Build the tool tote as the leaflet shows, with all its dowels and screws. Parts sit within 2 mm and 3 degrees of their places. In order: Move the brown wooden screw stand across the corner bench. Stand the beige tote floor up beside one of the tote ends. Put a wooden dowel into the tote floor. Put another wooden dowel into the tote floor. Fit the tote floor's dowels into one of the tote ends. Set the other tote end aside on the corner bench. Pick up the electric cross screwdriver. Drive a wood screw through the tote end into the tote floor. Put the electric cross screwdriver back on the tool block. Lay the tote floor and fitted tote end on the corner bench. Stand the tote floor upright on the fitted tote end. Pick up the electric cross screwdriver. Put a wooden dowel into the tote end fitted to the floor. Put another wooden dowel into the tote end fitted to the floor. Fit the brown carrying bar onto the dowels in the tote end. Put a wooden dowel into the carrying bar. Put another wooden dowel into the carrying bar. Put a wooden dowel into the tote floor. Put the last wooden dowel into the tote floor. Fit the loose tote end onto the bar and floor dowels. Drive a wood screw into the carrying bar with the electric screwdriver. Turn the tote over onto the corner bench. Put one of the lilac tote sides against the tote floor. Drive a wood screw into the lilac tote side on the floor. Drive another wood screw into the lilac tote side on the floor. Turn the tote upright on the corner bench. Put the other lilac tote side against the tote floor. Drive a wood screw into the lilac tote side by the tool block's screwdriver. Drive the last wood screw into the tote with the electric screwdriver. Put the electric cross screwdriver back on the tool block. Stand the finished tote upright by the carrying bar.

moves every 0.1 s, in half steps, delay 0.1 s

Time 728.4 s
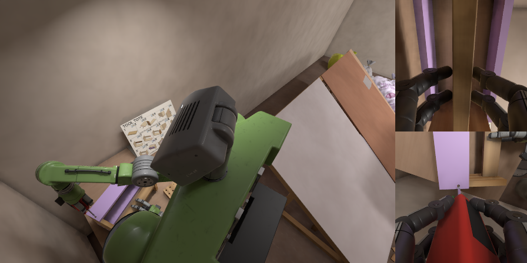C547 R378703326501600495592497461017t523485644i518518646m482515645r482483645e452654342 L417764351408500540500400500021t519518646i518481646m482481647r482519647e471709274

Lt500495500m500505500r500495500
Lt500501500i500505500m500506500r500495500
Lt500493497i500509496m500510496r500490496
Lt500478489i500529484m500530483r500470484
Lt500465479i500544469m500545467r500455467
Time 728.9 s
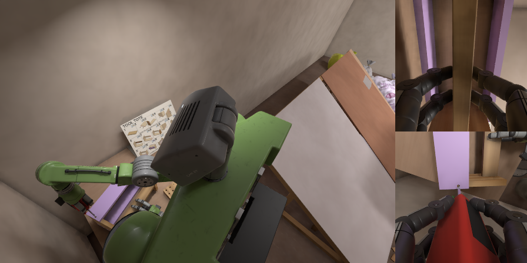C547 R378703326501600495592497461017t523485644i518518646m482515645r482483645e452654342 L417764351408500540500400500014t519516646i518486646m482486647r482515647e471709274

Lt500463476i500547463m500548461r500451461
hold
hold
R506496499 Lr500453463
R508496499
